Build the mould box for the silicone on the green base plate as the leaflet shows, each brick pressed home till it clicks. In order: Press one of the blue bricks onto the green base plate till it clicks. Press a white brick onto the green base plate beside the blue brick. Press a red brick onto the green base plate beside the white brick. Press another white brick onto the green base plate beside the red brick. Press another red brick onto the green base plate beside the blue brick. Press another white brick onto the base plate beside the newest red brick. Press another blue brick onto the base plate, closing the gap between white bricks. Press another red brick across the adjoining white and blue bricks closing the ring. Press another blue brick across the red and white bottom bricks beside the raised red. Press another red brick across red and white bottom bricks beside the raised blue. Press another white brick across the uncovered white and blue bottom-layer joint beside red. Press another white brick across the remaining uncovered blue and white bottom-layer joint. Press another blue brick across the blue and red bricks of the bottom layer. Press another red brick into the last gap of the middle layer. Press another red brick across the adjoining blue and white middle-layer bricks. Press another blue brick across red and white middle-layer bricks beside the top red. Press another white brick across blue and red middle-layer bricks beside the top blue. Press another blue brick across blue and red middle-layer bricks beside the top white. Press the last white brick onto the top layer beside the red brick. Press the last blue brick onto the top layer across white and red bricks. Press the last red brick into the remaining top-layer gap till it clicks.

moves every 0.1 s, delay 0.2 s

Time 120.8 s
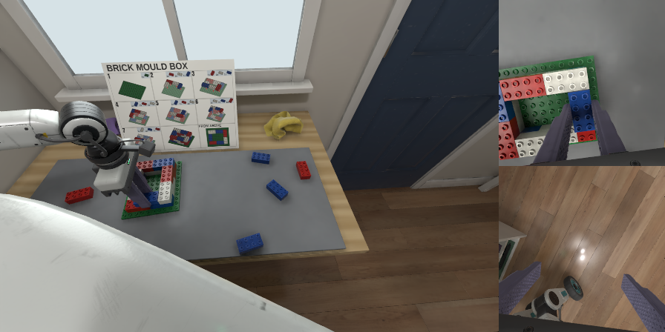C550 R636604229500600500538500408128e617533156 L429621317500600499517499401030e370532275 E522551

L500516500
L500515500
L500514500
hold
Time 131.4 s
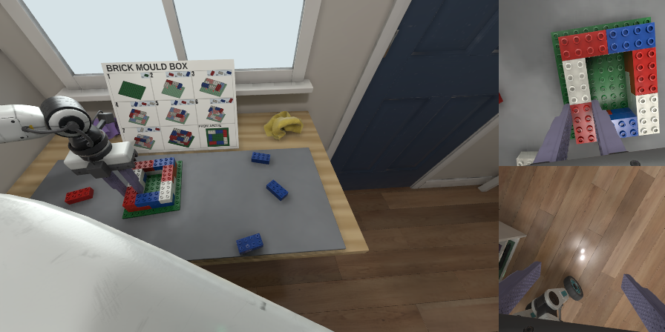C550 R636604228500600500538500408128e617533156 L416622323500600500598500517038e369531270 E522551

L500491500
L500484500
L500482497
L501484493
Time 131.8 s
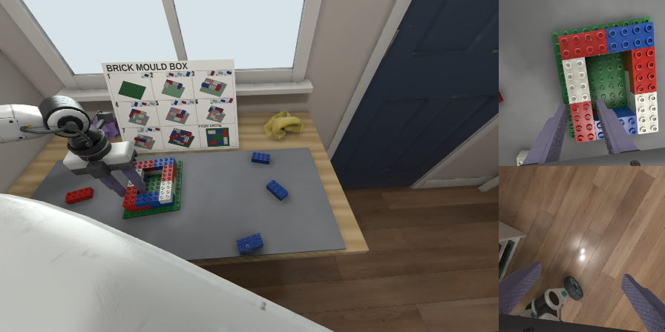C550 R636604228500600500538500408128e617533155 L416621323500600500598500517045e369530269 E522551

L502491491
L503497491
L501500495
L500500498
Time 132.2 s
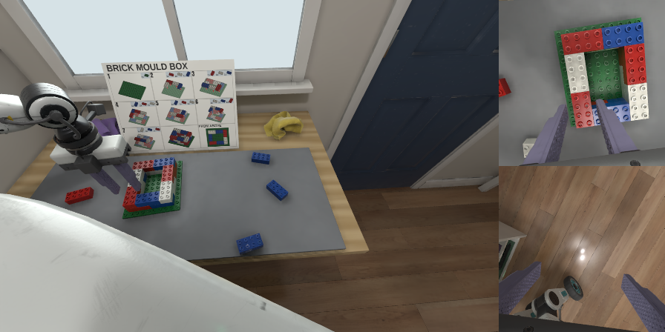C550 R636604228500600500538500408128e617533156 L416614321500600500599500517045e368529266 E522551

hold
L500500500499500500462
hold
hold
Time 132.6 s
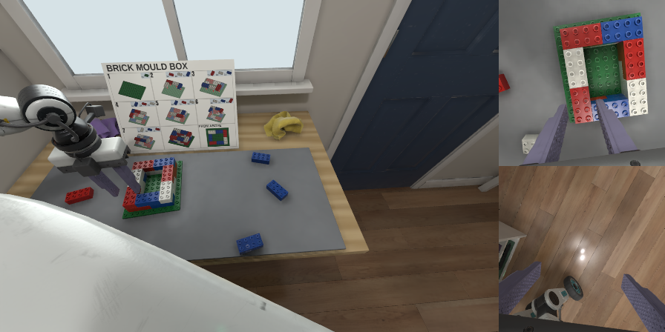C550 R636604228500600500538500408128e617533155 L417614319500600500598500517045e368529265 E522551

hold
hold
hold
L500501500
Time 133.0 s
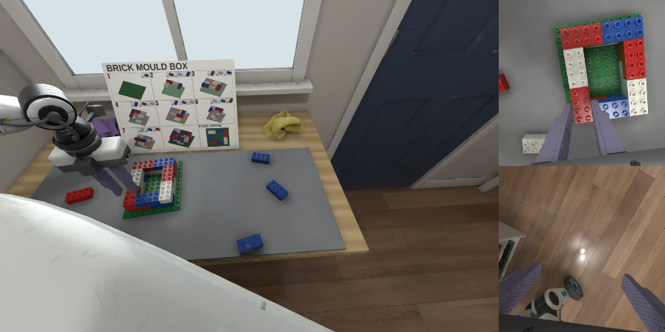C550 R636604228500600500538500408128e617533156 L417614319500600499598500517018e368529265 E522551

L500506500
L500511500
L500513500
L501512500
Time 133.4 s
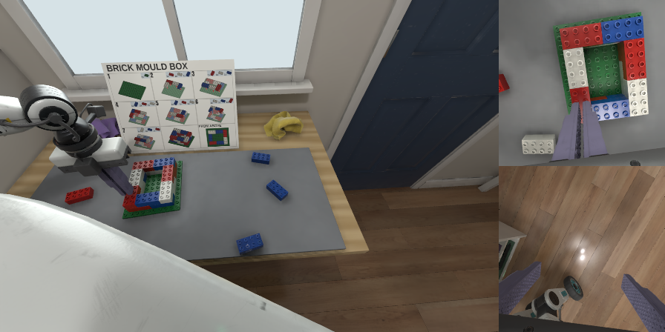C550 R636604228500600500538500408128e617533156 L417615319500600499598500517005e368529266 E522551

L501512500
L501516500
hold
L501517500
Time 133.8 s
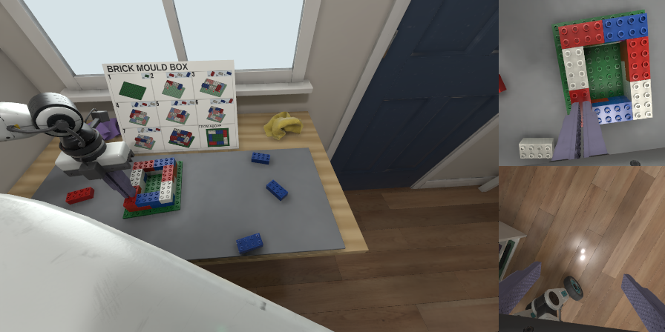C550 R635605229500600500538501408128e617533156 L416618320500600500598500517005e368529267 E522551

hold
hold
L500505500
L500494500500500499540
L501484500500500499540
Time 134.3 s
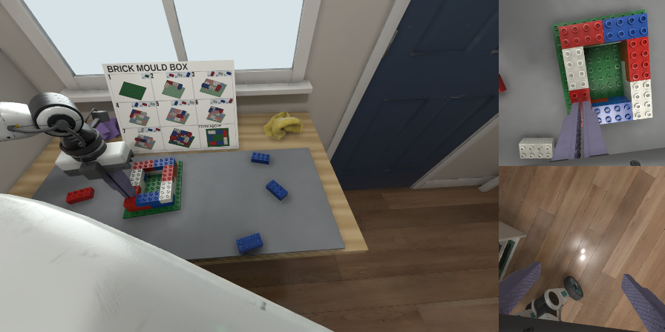C550 R635605229500600500538501408128e616533156 L416618320500600500598500517005e368529268 E522551

L499477500501502500540e498502492
L486482502501510500540e498500487
L473490504500520500535
L466496504499526500500
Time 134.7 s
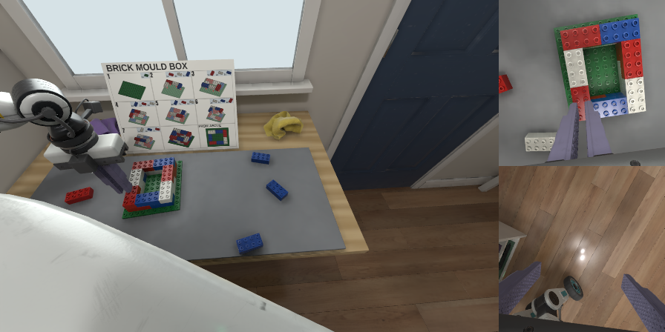C550 R636604228500600500538500408128e617533156 L416611320500600500599499514021e367529264 E522551

L467499504500530500500
L468500503500531500500
L469500502500531501500
L470500502501531501500e500500491
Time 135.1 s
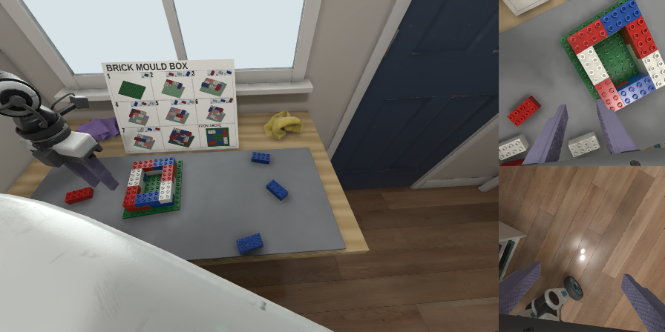C550 R636604228500600500538500408128e617533155 L402609321501600500597499474046e366527257 E522551

L471500502500532500500e499500490
L470500502500531500500e500499494
L470500503500531500500e500500495
L470501503500529501500
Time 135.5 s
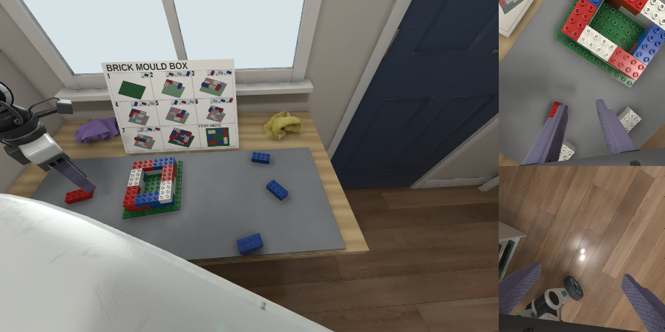C550 R636604228500600500538500408128e617533155 L389609322501600500574499433046e366526253 E522551

L472502503501525501500
L476503502501520500500
L481503502500514500500
L489502501500507501500
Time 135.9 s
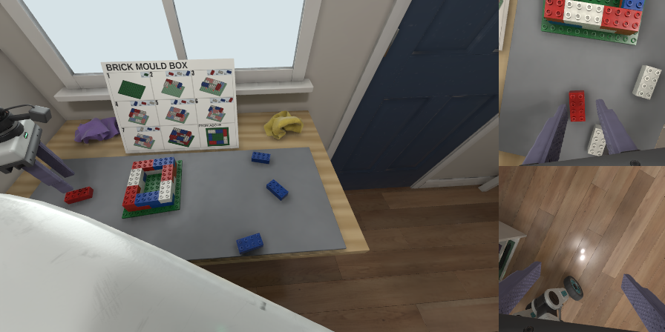C550 R636604228500600500538500408128e617533155 L376609324500600500542500409046e366525251 E522551

L496501500500503501500
hold
hold
L499512501500497500500
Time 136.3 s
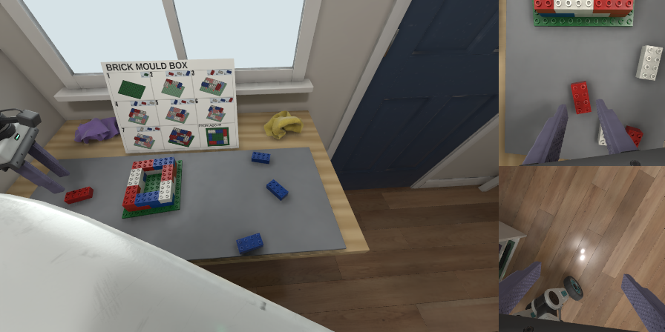C550 R636604228500600500538500408128e617533155 L372610324500600500532500405046e366525251 E522551

L499524502500496500500
L499529502
L499529501500499500500
L499525500e500505508
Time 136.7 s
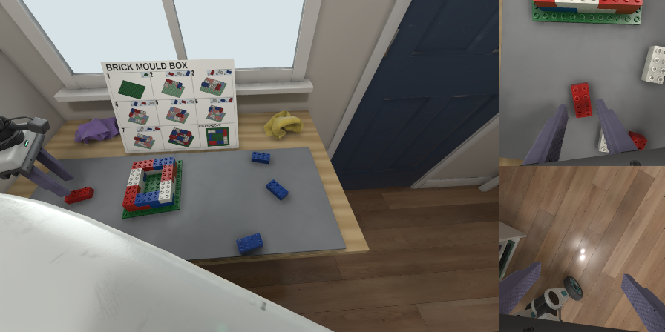C550 R636604228500600500538500408128e617533155 L372616324500600500535500406046e366526253 E522551

L500519500e500504506
L500511501e500502503
L500507500500500500460e500502502
L501503500500500500460
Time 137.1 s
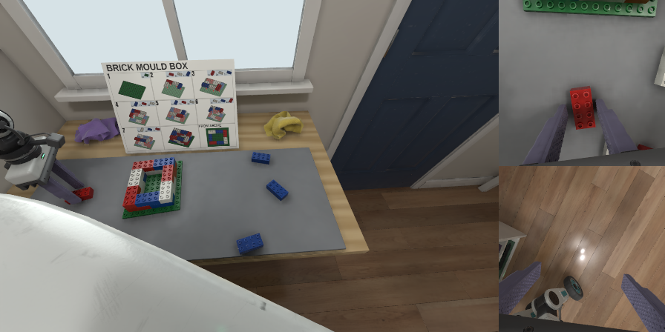C550 R636604228500600500538500408128e617533155 L371627325500600500536500407046e366528256 E522551

L500501500500500500460
hold
L500500500500500500462
hold
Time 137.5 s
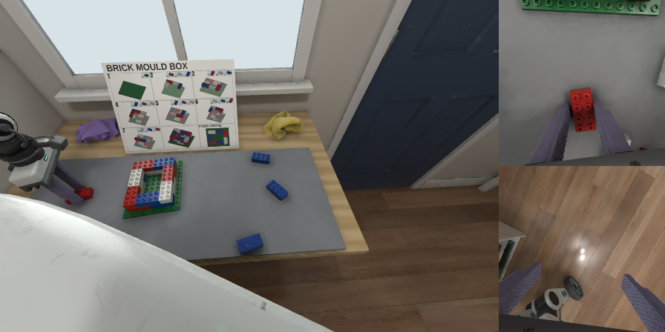C550 R636604228500600500538500408128e617533156 L371628325500600500536500407031e366528257 E522551

L500498500
L500488499
L501476499
L504464500500501500500
L509457501500502500500
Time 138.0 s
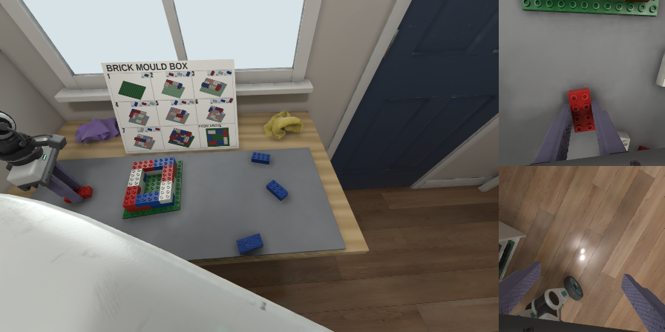C551 R636604228500600500538500408128e617533155 L371626325500600500536500407030e366528256 E522551

L525460499500503500500e500498493
L542469497499504500500e500501499
L553483495499504500500e500503506
L558494494499505499500e500504512
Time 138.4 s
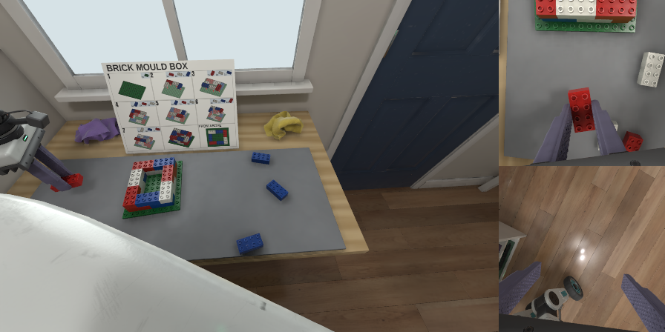C550 R636604228500600500538500408128e617533156 L377609325500600500533500406030e366526251 E522551

L559499496500505499500e501505519
L560501497500505499500
L560502495500505499500
L559503494500504499500
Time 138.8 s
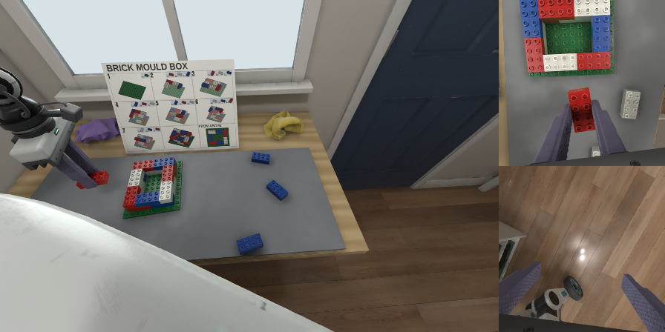C550 R636604228500600500538500408128e617533156 L401604322499600500526500404030e366527256 E522551

L555505495499503499500
L547508497499503499500
L535510498500502499500
L523510498
